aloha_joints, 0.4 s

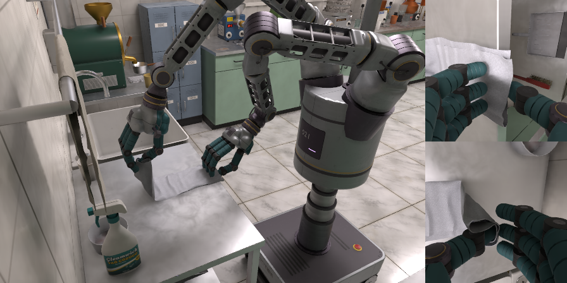R joints -26 60 -36 86 23 21 -13, 892 -135 1026, 37 0 -93, 93 0 37, 0, tips 0 -15 230, 37 12 233, 0 14 234, -37 13 234. L joints -23 82 14 122 -137 76 159, 560 -148 871, 72 0 -69, -69 1 -72, 29, tips 0 30 232, 37 -28 235, 0 -27 234, -37 -28 235. Torso joints 256. Camera 1034 856 1695, -36 -78 -52, -91 42 0
[-0.396, 1.432, 0.238, 2.121, -2.398, 1.324, 2.783, 0.14, 0.000, 0.030, 0.232, 0.037, -0.028, 0.235, 0.000, -0.027, 0.234, -0.037, -0.028, 0.235, -0.459, 1.052, -0.630, 1.502, 0.400, 0.363, -0.218, 0.00, 0.000, -0.015, 0.230, 0.037, 0.012, 0.233, 0.000, 0.014, 0.234, -0.037, 0.013, 0.234, 0.256]

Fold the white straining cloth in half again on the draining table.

[-0.347, 1.365, 0.265, 2.108, -2.337, 1.165, 2.681, 0.15, 0.000, 0.031, 0.232, 0.037, -0.027, 0.235, 0.000, -0.027, 0.234, -0.037, -0.027, 0.235, -0.461, 1.047, -0.629, 1.514, 0.400, 0.356, -0.220, 0.00, 0.000, -0.014, 0.230, 0.037, 0.013, 0.234, 0.000, 0.011, 0.233, -0.037, 0.014, 0.234, 0.256]
